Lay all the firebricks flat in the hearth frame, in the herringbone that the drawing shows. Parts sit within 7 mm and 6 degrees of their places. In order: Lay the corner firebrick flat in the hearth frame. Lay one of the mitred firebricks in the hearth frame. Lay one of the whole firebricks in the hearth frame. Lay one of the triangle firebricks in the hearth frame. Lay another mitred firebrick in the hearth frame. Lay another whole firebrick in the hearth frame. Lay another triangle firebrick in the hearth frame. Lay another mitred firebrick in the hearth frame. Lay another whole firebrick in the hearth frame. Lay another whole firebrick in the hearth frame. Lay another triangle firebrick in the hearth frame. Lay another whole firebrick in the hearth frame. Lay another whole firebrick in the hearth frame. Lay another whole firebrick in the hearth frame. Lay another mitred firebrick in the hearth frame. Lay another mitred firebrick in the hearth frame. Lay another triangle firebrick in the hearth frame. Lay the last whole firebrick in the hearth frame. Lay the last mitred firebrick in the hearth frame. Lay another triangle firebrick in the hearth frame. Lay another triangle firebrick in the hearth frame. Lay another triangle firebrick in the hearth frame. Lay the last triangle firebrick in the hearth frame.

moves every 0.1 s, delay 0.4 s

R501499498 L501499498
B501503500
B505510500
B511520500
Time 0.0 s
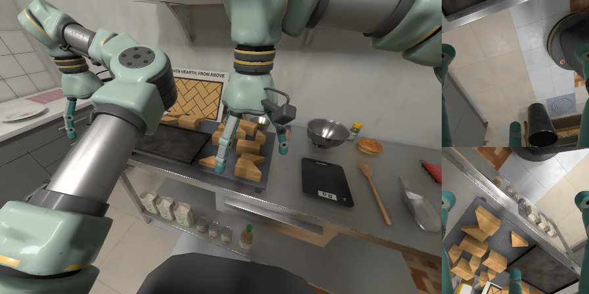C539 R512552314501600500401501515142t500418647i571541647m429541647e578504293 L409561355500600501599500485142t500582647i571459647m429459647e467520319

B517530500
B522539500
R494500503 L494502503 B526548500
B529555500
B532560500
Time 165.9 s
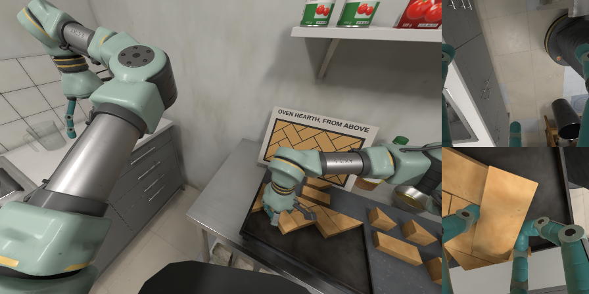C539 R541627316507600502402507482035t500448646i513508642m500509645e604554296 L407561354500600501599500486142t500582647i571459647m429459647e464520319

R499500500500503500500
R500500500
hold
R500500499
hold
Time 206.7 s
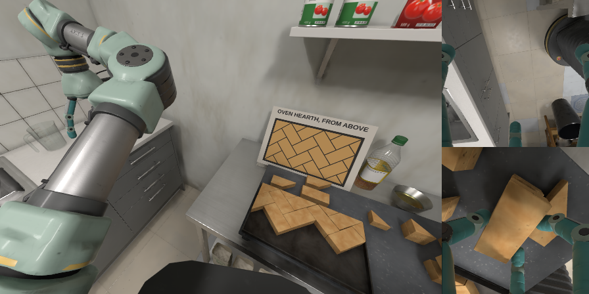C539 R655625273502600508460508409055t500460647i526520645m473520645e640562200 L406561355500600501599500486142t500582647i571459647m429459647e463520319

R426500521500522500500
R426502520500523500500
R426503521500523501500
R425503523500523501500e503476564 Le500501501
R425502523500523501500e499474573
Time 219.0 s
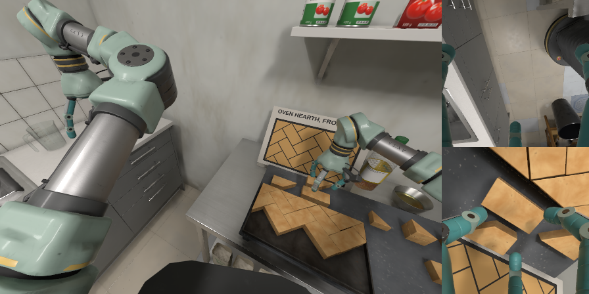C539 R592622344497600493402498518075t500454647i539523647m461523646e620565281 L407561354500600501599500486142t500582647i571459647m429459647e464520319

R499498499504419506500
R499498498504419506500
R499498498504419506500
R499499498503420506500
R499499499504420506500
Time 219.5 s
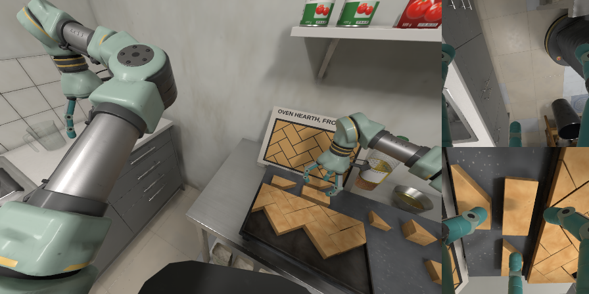C539 R592621344496600493428492432075t500454647i539523647m461523646e620560281 L407561354500600501599500486142t500582647i571459647m429459647e464520319

R500499499503419506500
R500498499504419506500
R500498499504419506500
R499498499504419506500
R499499499504419506500
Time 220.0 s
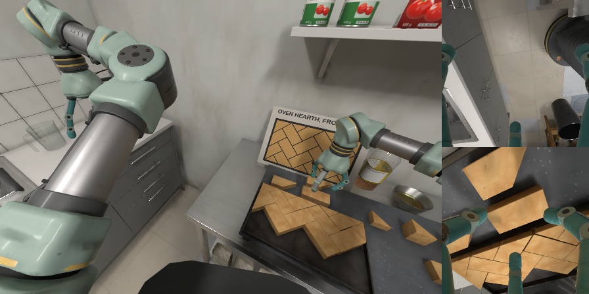C539 R592622343495600493532495405075t500454647i539523647m461523646e621555282 L407561354500600501599500486142t500582647i571459647m429459647e464520319

R499499499503419506500
R499499499503420506500
R499498499503425505500
R499498499503432505500
R499501498503445504500
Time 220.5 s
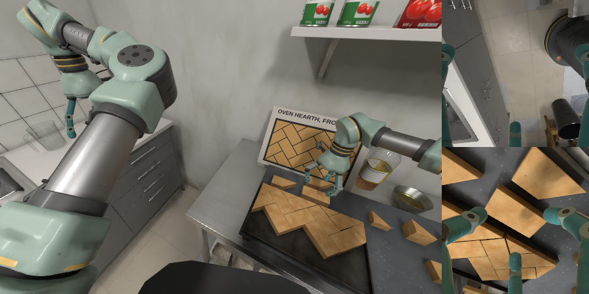C539 R593621342495600492595503469075t500454647i539523647m461523646e620552282 L407561354500600501599500486142t500582647i571459647m429459647e464520319

R499504498502457503500
R499508499502467501500
R499511500502474501500
R498513500502479500500
R498513501502483500500
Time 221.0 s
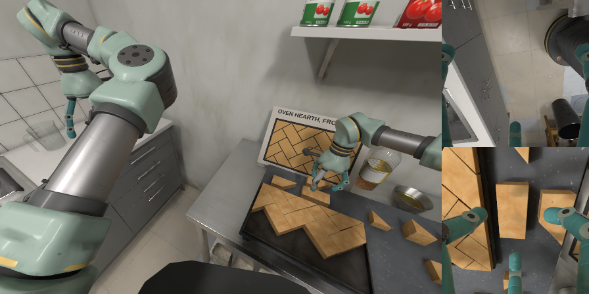C539 R593622343496600492577509563075t500454647i539523647m461523646e620549282 L407561354500600501599500486142t500582647i571459647m429459647e464520319

R499511500501487500500
R499508501501491500500
R500505500
hold
R499500499500499500500
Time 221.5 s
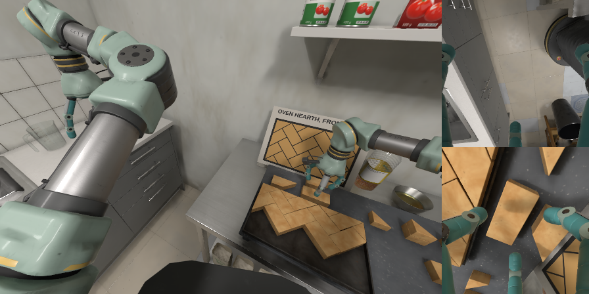C539 R593626344497600493553508584075t500454647i539523647m461523646e619551283 L407561354500600501599500486142t500582647i571459647m429459647e464520319

hold
hold
hold
hold
R500501498
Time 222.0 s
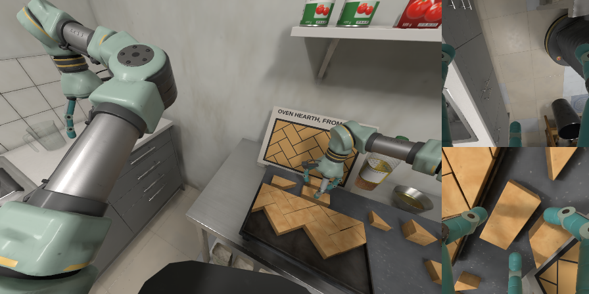C539 R593629344498600493548507588075t500454647i539523647m461523646e619552283 L407561354500600501599500486142t500582647i571459647m429459647e464520319

R500503498
R500505497
R500506497
R500506498
R500507498
R500507499
R500506499
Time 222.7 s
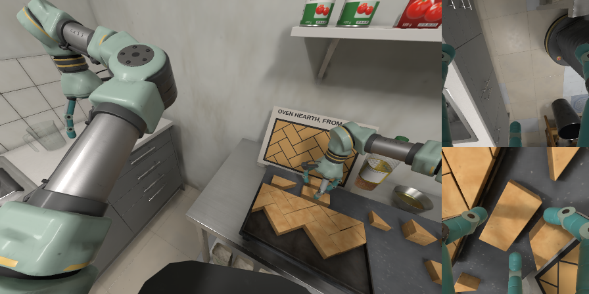C539 R594630344498600493548508588075t500454647i539523647m461523646e619552283 L407561354500600501599500486142t500582647i571459647m429459647e464520319

R500506499
R500505499
R500505499
R499505499
R499505499
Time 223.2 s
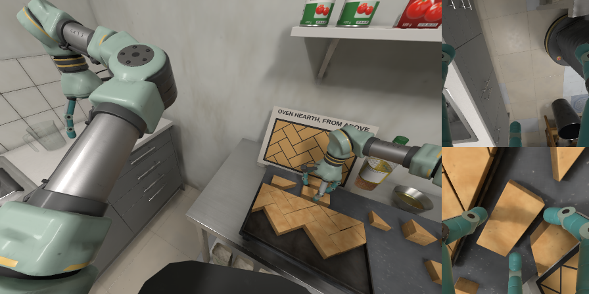C539 R594633344497600493548508588075t500454647i539523647m461523646e619554283 L407561354500600501599500486142t500582647i571459647m429459647e464520319

R498505499
hold
hold
R499500498
hold
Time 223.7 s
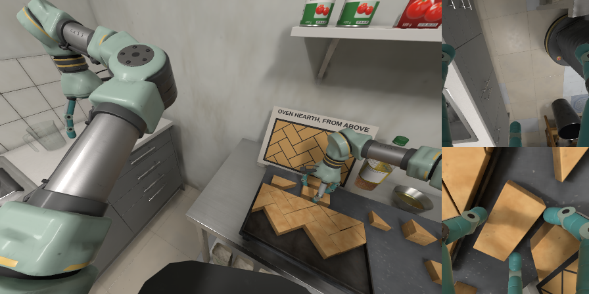C539 R594635344497600493548508588075t500454647i539523647m461523646e619555284 L407561354500600501599500486142t500582647i571459647m429459647e464520319

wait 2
Rt500505499i497497500m504498500
Rt500513499i490494500m510494500
R499498499t500512500i490494500m510494500
Rt500501500i499499500m501500500
Rt500504498i498496498m503497498
Rt500508497i493493497m507493497
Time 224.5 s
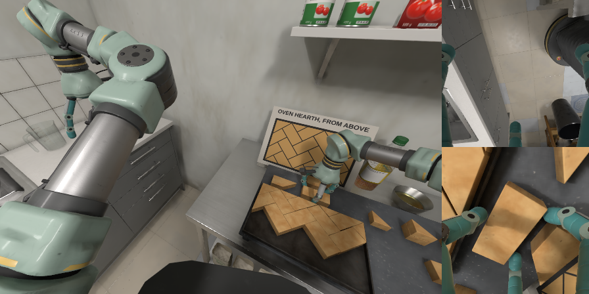C539 R594636344498600493548507588074t500455647i539523647m461522646e618556284 L407561354500600501599500486142t500582647i571459647m429459647e464520319

Rt500511497i491492497m509492497
Rt500512498i489492497m511492498
Rm510493498
hold
hold
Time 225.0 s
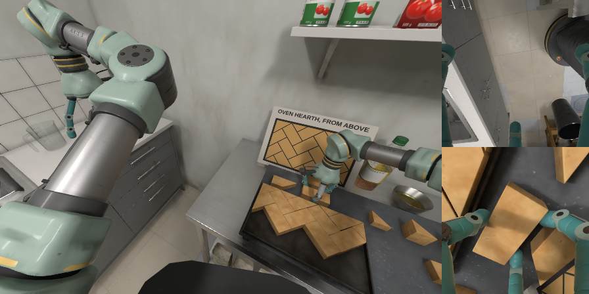C539 R594636344497600493548508587061t500459646i532520646m469520646e618556284 L407561354500600501599500486142t500582647i571459647m429459647e464520319

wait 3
R499495498
R499491498
R500483499
R500474500
R499465501
R498459500500501501500
